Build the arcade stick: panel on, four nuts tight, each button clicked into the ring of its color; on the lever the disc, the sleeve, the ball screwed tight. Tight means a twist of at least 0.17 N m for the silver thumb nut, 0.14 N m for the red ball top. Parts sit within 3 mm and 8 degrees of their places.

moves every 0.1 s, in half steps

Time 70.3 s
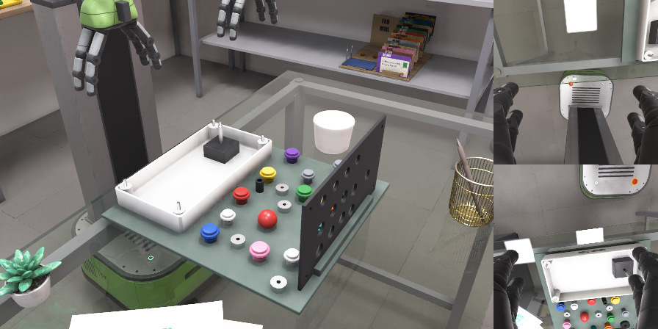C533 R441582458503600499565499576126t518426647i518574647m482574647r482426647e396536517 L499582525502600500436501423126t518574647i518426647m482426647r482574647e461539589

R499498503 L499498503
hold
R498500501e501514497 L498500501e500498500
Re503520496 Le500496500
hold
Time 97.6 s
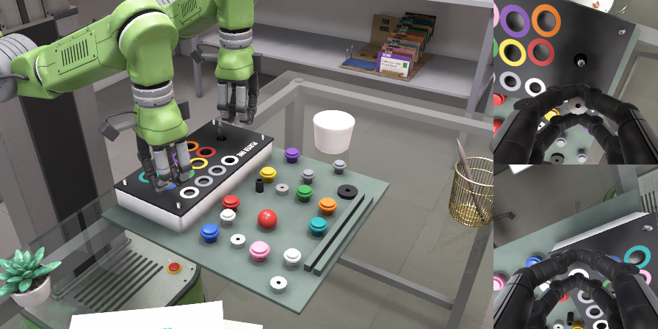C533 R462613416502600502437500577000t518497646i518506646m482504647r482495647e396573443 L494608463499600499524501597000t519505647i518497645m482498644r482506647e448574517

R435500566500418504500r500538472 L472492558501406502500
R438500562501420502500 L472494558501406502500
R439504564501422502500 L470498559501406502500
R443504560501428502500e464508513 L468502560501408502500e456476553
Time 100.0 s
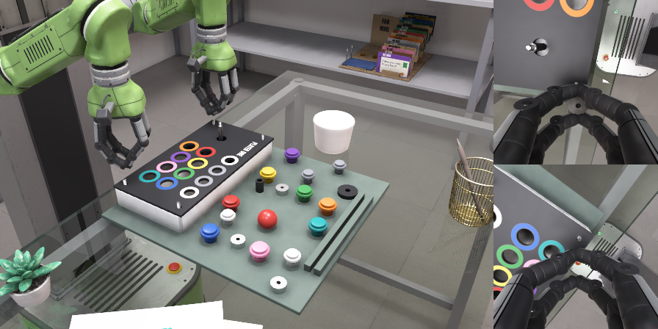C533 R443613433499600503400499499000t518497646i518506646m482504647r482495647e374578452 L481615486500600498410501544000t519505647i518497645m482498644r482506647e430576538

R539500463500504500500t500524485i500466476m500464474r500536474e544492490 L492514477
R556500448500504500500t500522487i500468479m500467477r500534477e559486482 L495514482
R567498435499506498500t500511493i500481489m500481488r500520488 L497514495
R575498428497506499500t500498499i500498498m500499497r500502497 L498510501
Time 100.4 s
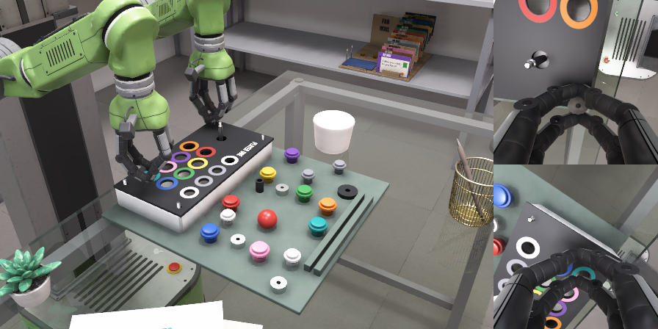C533 R456613421498600503400498502000t518496646i518506646m482505646r482495647e387576448 L480618483500600498410500544000t519505647i518497645m482498644r482506647e432578537

R580500428497508499500t500494501i500504501m500505500r500495500
R579502431499508498500t500495501i500505501m500505500r500495500
R577506432498506496500m500504501
R578504429498506496500t500497500i500503500r500497500
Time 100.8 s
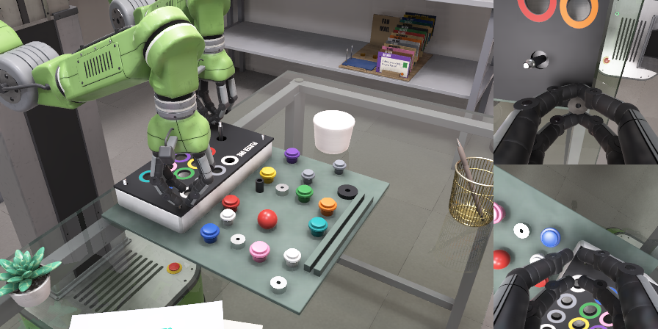C533 R474615406498600504400498507004t518490647i518510647m482510646r482490646e407575438 L480618483500600498410500544000t519505647i518497645m482498644r482506647e432579537

R579502426498508496500m500502500
R579502424496508497500i500502500m500502500r500498500
R579502424496506497500t500499500
R578502425498506496500t500499500m500502500r500498500
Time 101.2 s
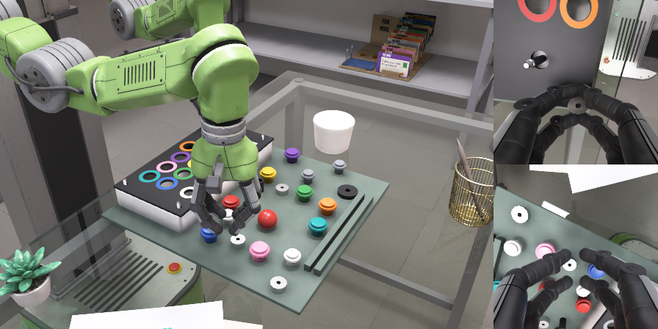C533 R491616389498600504401497513008t518488646i518512647m482512646r482488646e425570426 L480618483500600498410501544000t519505647i518497645m482498644r482506647e431579537

R575504428498506496500i500501500m500501500
R565504436496506497500t500499500i500501500m500501500
R555504446495506496500
R540506460
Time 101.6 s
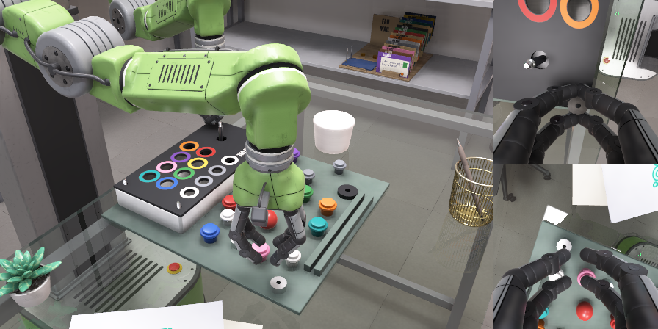C533 R505617376498600503401497517010t518487646i518513647m482513647r482487646e440558416 L480618483500600498410500544000t519505647i518497645m482498644r482506647e431579537

R524506478498502496500
R512504489
hold
R500500500
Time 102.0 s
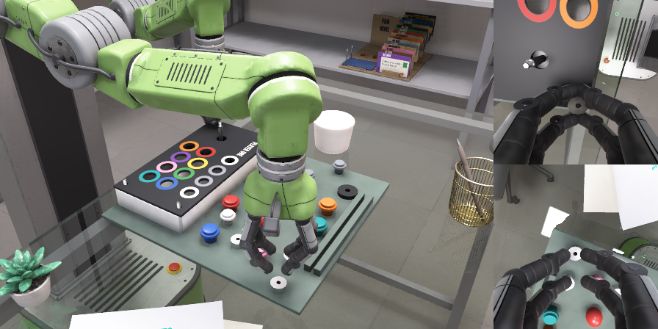C533 R508618374499600503402498517010t518487646i518513647m482513647r482487646e443554413 L480618483500600498410500544000t519505647i518497645m482498644r482506647e431579537

hold
hold
R499510503
R499524503
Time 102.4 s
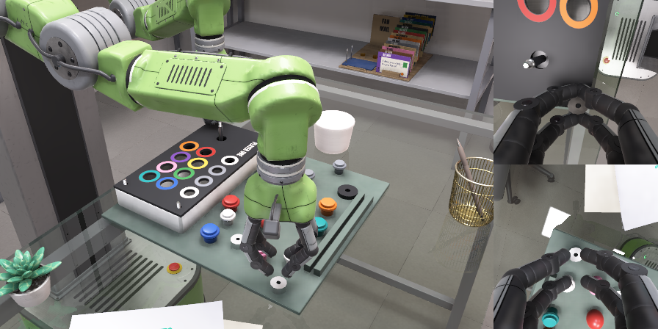C533 R508620374499600503402499517010t518487646i518513647m482513647r482487646e443554413 L480618483500600498410500544000t519505647i518497645m482498644r482506647e431579537

R499540503
R496552502e504498498
R496544502
R498528501
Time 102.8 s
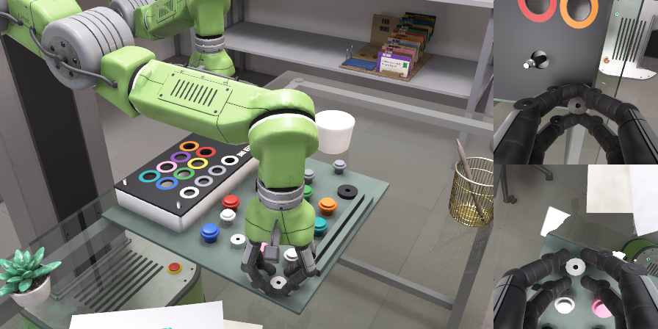C533 R508630374499600503402498517010t518487646i518513647m482513647r482487646e444554413 L480618483500600498410500544000t519505647i518497645m482498644r482506647e431579537

R498512501
R498502501
hold
hold
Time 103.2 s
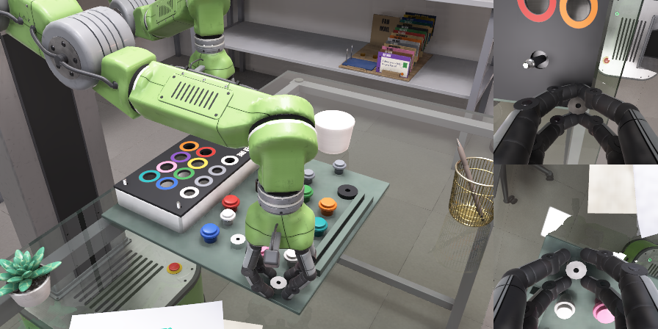C533 R508631374499600503402499517010t518487646i518513647m482513647r482487646e444554413 L480618483500600498410500544000t519505647i518497645m482498644r482506647e431579537

Rt500505500i500495500m500495500r500504500
hold
Ri500495500m500495500r500505500
Rt500505500i500495500m500495500r500505500
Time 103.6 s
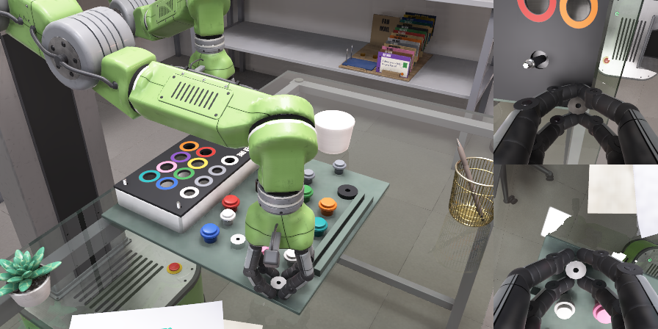C533 R508631374499600503402499517001t518492646i518509647m482508647r482491646e444554413 L480618483500600498410500544000t519505647i518497645m482498644r482506647e431579537

Ri500495500m500495500r500505500
Rt500501499i500498499m500498499r500501499
Rt500509495i500484492m500485492r500515492
Rt500519488i500471481m500472481r500528482
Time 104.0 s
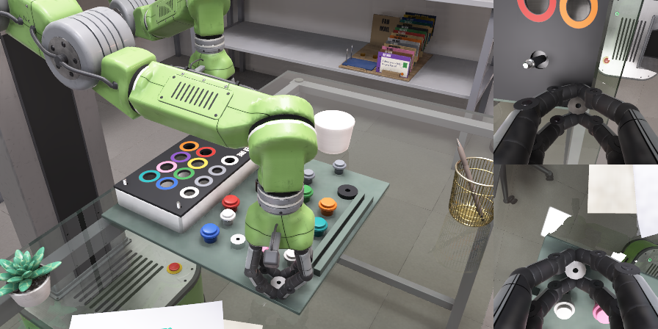C533 R508631374499600503402499517000t518494646i518505646m482505646r482494645e444554413 L480618483500600498410500544000t519505647i518497645m482498644r482506647e431579537

Rt500525484i500464474m500464474r500536475
hold
Rm500466476r500534476
hold
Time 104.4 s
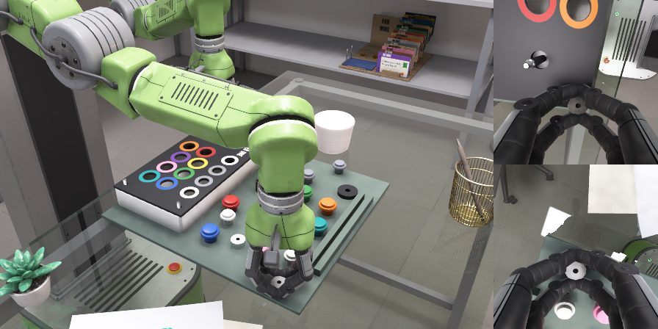C533 R508631374499600503402499517000t518495645i518505645m482504645r482495645e444554413 L480618483500600498410500544000t519505647i518497645m482498644r482506647e431579537

hold
hold
hold
R496496502
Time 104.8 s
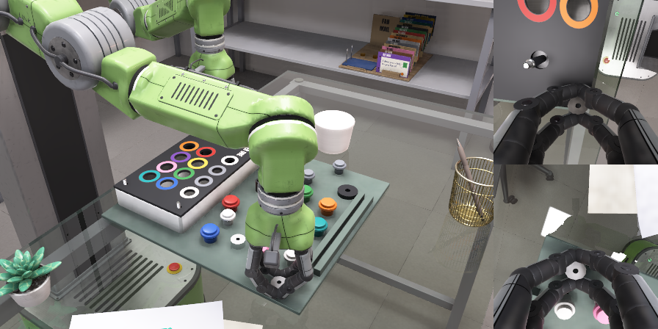C533 R508631374499600503402499517000t518495645i518505645m482504645r482495645e444554413 L480618483500600498410500544000t519505647i518497645m482498644r482506647e431579537

hold
hold
hold
R498490501
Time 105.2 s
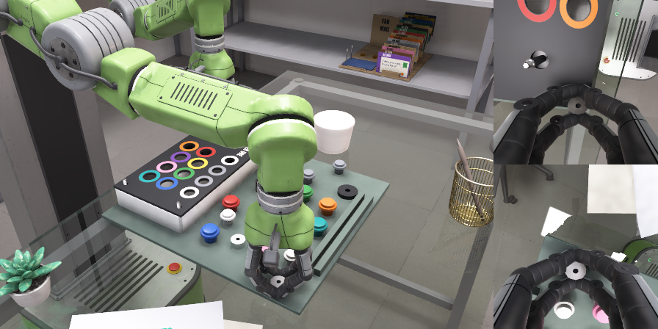C533 R508631374499600503402499517000t518495645i518505645m482504645r482495645e444555413 L480618483500600498410500544000t519505647i518497645m482498644r482506647e431579537

R496482502
R494472506
R487466514
R471462527500498500500
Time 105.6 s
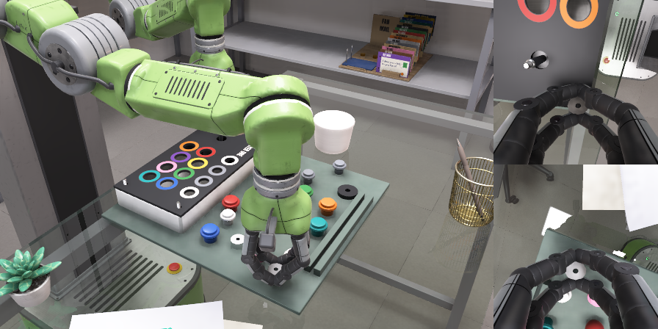C533 R506625376500600502402499517000t518495645i518505645m482504645r482495645e442557414 L480618483500600498410500544000t519505647i518497645m482498644r482506647e431579537

R453460543500496500500
R436464559501496502500
R427470568501494502500
R425478567501492502500
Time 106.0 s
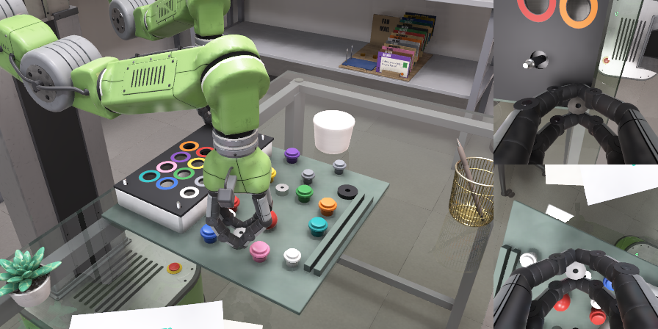C533 R492617388501600501401501513000t518495645i518505645m482504645r482495645e428568424 L480618483499600498410500544000t519505647i518497645m482498644r482506647e431579537

R424484565502494504500
R424488565502494504500
R422490566504492503500
R420488567504494503500
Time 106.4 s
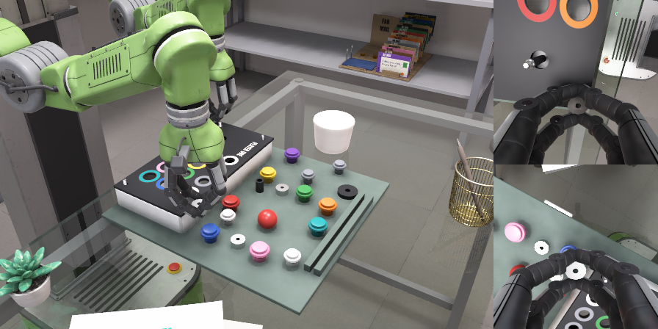C533 R475614402501600502400500508000t518495645i518505645m482504645r482495645e412573434 L480618483499600498410500544000t519505647i518497645m482498644r482506647e431579537

R419486568502494504500
R418490571502492504500
R417494574502492504500
R416498572502494504500
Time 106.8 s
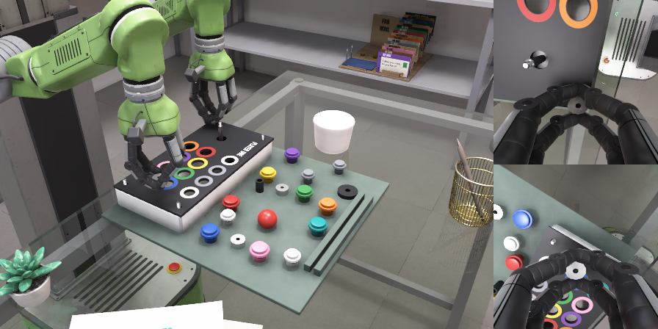C533 R457612417500600501400500503000t518495645i518505645m482504645r482495645e393574445 L480618483499600498410500544000t519505647i518497645m482498644r482506647e431579537

R419500568504494503500
R430504560504494503500
R445506550
R462508536501498502500
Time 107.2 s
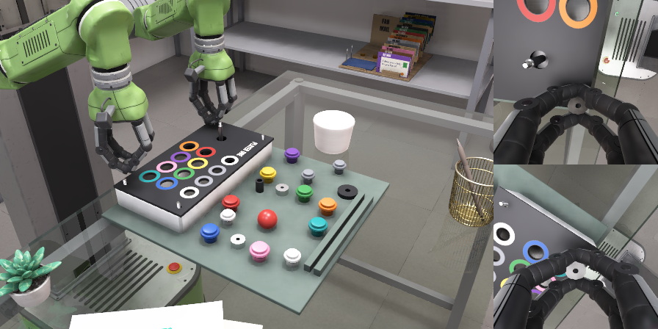C533 R444612429500600502400500500000t518495645i518505645m482504645r482495645e376574452 L480618483500600498410500544000t519505647i518497645m482498644r482506647e432579537

R476508524501498502500
R488504511
hold
hold
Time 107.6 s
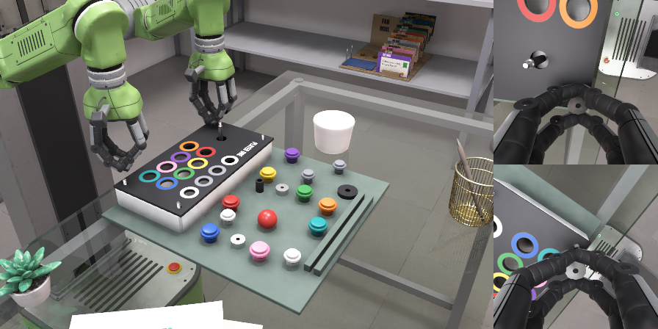C533 R441613431499600502400499499000t518495645i518505645m482504645r482495645e372574453 L480618483500600498410500544000t519505647i518497645m482498644r482506647e432579537

hold
hold
R501500502
R501502502
hold
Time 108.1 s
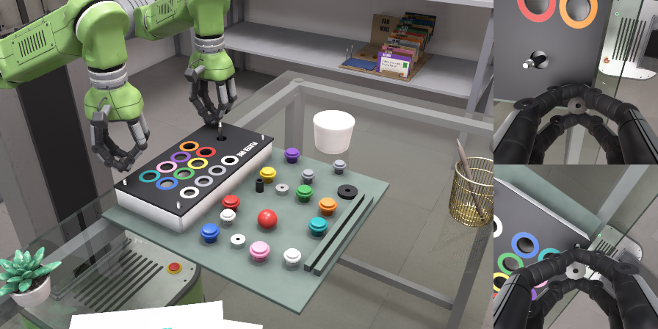C533 R442613431499600502400499499000t518495645i518505645m482504645r482495645e373574452 L480618483500600498410500544000t519505647i518497645m482498644r482506647e432579537

hold
hold
R498504492
R499508485
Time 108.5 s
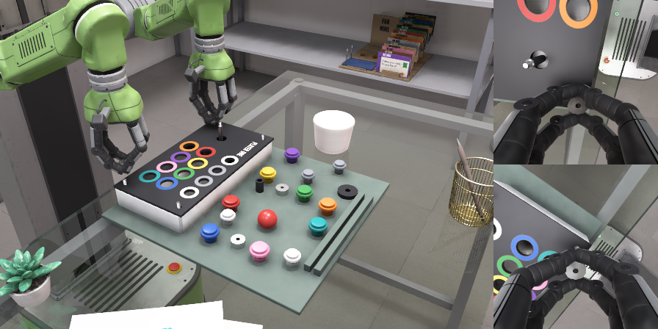C533 R442614430499600502400499499000t518495645i518505645m482504645r482495645e373574452 L480618483500600498410500544000t519505647i518497645m482498644r482506647e432579537

R499512480
R497516481
R497516490
R498512496
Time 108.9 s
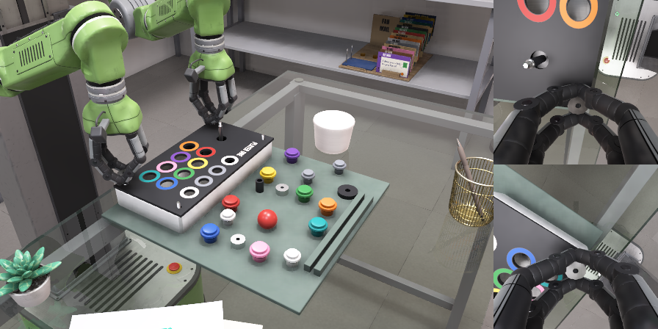C533 R441618427499600503400499499000t518496645i518503645m482503644r482496644e374576453 L480618483500600498410500544000t519505647i518497645m482498644r482506647e432579537

hold
Ri500468477
Rr500532477
hold
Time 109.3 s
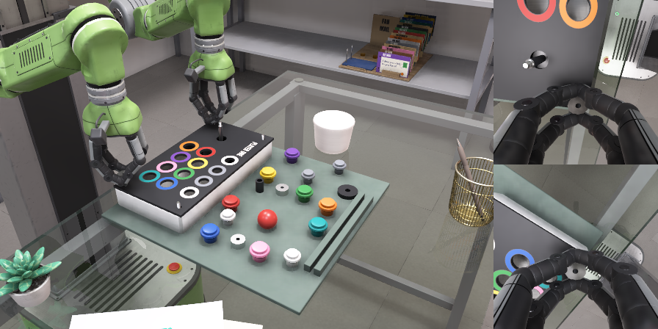C533 R441618426499600502400499500000t519496644i518503644m482503645r482497644e374577453 L480618483500600498410500544000t519505647i518497645m482498644r482506647e432579537

hold
R498504501 L498504501
R498508501t500522486i500468477r500532478 L498508501i500534476m500532477r500462472
R500506500t500513492i500479486m500478486r500520487 L500506500t499483488i500523485m500521486r500473481
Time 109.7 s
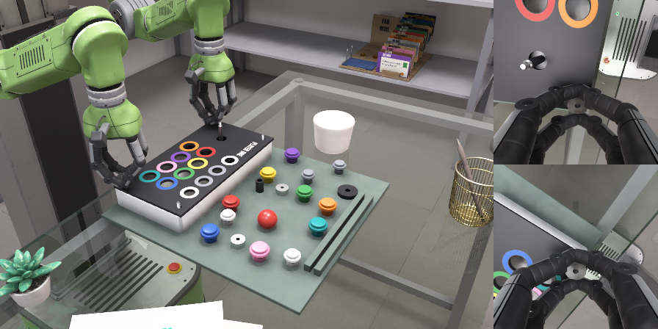C533 R441619427499600502400499499000t519496644i518503644m482504645r482497644e373577453 L480619483500600498410501544000t519504646i518498644m482499644r482505647e431579537

Rt500495499i500502498m500501497r500498498 Lt499503497i500498498m500497499r500498495
Rt500482502i500518502m500517501r500482502 Lt500517500i500480502m500479503r500516500
Rt500482502i500520502m500519501r500480503 Lt500518501i500478503m500478503r500517500
Ri500517503m500518503r500482504 Lt500517502i500479504m500482503r500516502
